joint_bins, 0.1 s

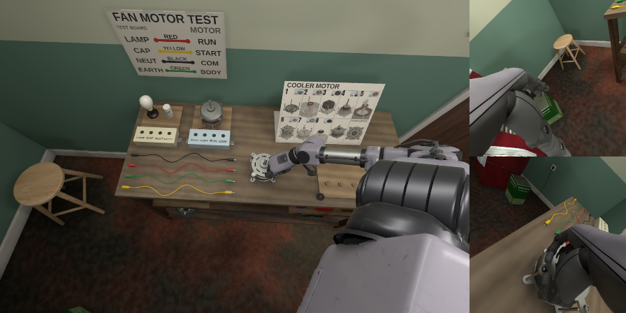R joints -40 46 103 75 -32 -58, 221 -419 77, 0 -1 -100, 75 67 -1, 7, tips 15 31 108, 22 62 109, 5 44 74, -11 40 66, -27 38 59. L joints -52 49 123 -4 -37 59, 265 414 197, 0 0 -100, -99 -14 0, 96, tips 15 12 123, 26 -105 124, 5 -106 125, -16 -106 122, -40 -102 103. Torso joints 662. Base. Head -57 65. Camera 193 -51 953, 23 -35 -91, -84 -54 0

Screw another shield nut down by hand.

143 126 118 134 91 90 18 128 128 128 128 128 128 128 128 128 128 128 128 128 128 128 128 128 128 128 128 128 255 128 128 128 128 128 128 128 128 128 128 128 128 128 128 128 128 128 128 128 128 128
